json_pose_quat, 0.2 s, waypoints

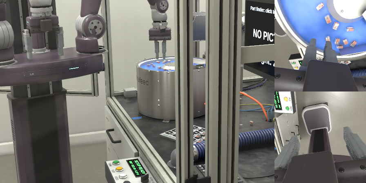R 336 -93 402, 0 0 -100, 0 -100 0, 94. L 79 508 279, 1 0 -100, 58 81 1, 19. Base. Camera 1789 -535 673, -85 46 -27, 48 88 -4
{"right": {"position": [0.336, -0.093, 0.402], "rotation": [0.000, 1.000, 0.000, -0.001], "gripper": 0.094}, "left": {"position": [0.079, 0.508, 0.279], "rotation": [0.006, 0.305, 0.952, 0.001], "gripper": 0.019}, "base": [0.000, 0.000, 0.000]}

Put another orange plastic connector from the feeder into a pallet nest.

{"right": {"rotation": [0.000, 1.000, 0.000, 0.000]}, "left": {"position": [0.030, 0.523, 0.282], "rotation": [0.000, 0.261, 0.965, 0.001]}}
